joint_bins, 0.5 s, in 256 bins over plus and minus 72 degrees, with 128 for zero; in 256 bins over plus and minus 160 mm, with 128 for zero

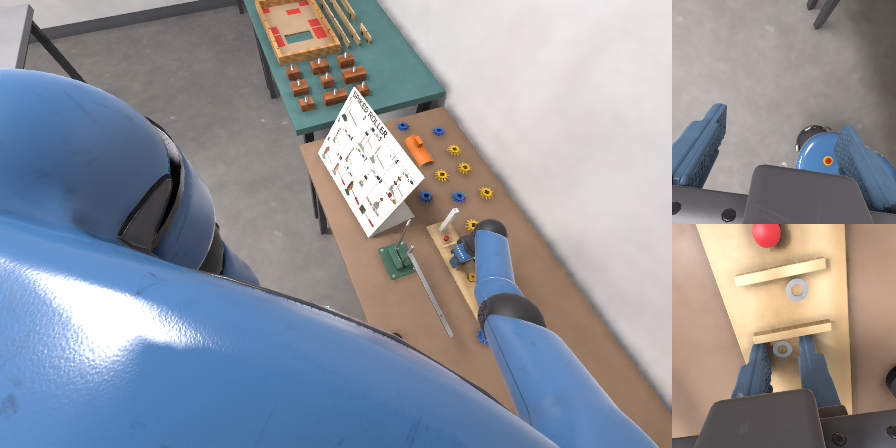R joints -8 33 31 0 -64 -42, 574 -145 800, 0 0 -100, 77 -64 0, 27. L joints 87 -10 128 24 -106 -58, 182 518 1029, 40 15 -91, 34 -94 0, 94. Torso joints 816. Base. Camera 84 33 1721, 39 23 -89, 51 -86 0

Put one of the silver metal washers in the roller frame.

128 128 127 128 128 128 51 128 128 128 128 128 128 255 128 128 128 128
